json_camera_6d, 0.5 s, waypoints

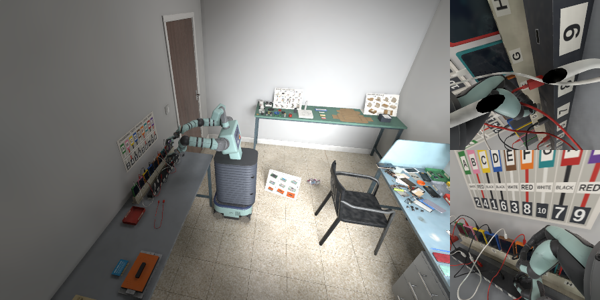R -530 -32 2093, -8 98 -20, -99 -6 11, 0, tips 15 33 90, 16 41 91, 5 37 54. L -552 125 2166, -20 89 -40, 97 14 -19, 2, tips 11 -30 105, 16 -44 106, 3 -45 106. Base. Camera 2147, -1 -83 -55
{"right": {"position": [-0.530, -0.032, 2.093], "rotation": [-0.095, -0.212, -0.973, -0.992, -0.061, 0.110], "gripper": 0.000, "thumb": [0.015, 0.033, 0.090], "index": [0.016, 0.041, 0.091], "middle": [0.005, 0.037, 0.054]}, "left": {"position": [-0.552, 0.125, 2.166], "rotation": [0.114, 0.428, 0.897, 0.973, 0.136, -0.189], "gripper": 0.002, "thumb": [0.011, -0.030, 0.105], "index": [0.016, -0.044, 0.106], "middle": [0.003, -0.045, 0.106]}, "base": [0.000, 0.000, 0.000]}

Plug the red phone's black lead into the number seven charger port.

{"right": {"position": [-0.531, -0.029, 2.096], "rotation": [-0.094, -0.211, -0.973, -0.992, -0.061, 0.109], "gripper": 0.000, "thumb": [0.016, 0.036, 0.089], "index": [0.017, 0.038, 0.089], "middle": [0.005, 0.037, 0.055]}, "left": {"position": [-0.552, 0.127, 2.168], "rotation": [0.113, 0.428, 0.897, 0.972, 0.138, -0.189], "gripper": 0.000, "thumb": [0.014, -0.049, 0.098], "index": [0.016, -0.030, 0.101], "middle": [0.004, -0.039, 0.102]}, "base": [0.000, 0.000, 0.000]}
